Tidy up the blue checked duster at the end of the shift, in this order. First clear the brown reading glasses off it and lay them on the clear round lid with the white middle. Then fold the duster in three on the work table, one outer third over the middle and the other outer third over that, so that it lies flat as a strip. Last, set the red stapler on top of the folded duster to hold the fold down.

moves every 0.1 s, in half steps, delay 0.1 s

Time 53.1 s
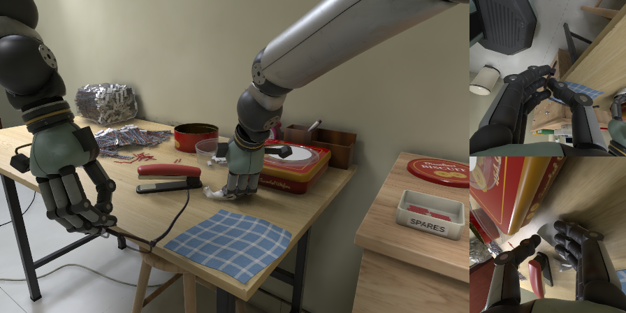C520 R504571414484581557516559421021t500479645i523519647m500519647r477519647e545479312 L453561352536593489530500595000t500507644i523496646m500491648r477501644e357472366

hold
Lt500491496m500516492
hold
L502500498
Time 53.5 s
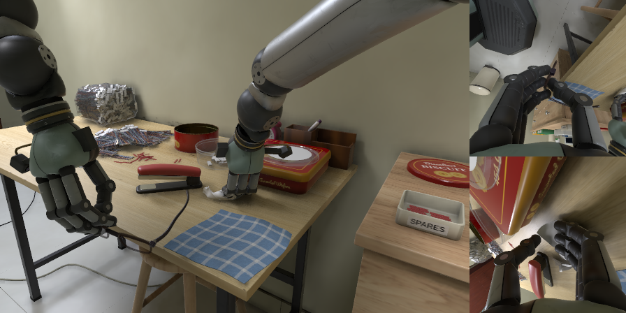C520 R504571414484581557516559421021t500479645i523519647m500519647r477519647e545479312 L453561352536593489530500595000t500507644i523496646m500491647r477501644e357472366

hold
hold
hold
R500498496
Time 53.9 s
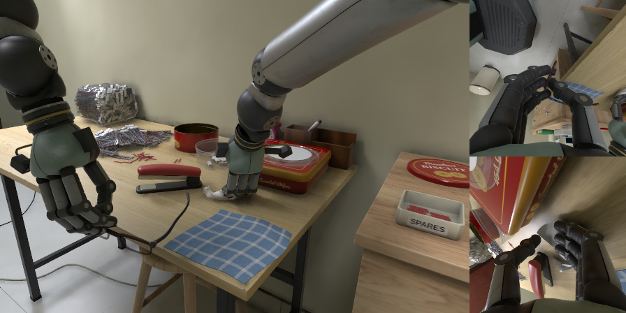C520 R504571414484581557516559421021t500479645i523519647m500519647r477519647e545479312 L453561352536593489530500595000t500508644i523496646m500491647r477501644e357472366

R502486496
R502476496
R502470494i500509501
R502458490i500500499
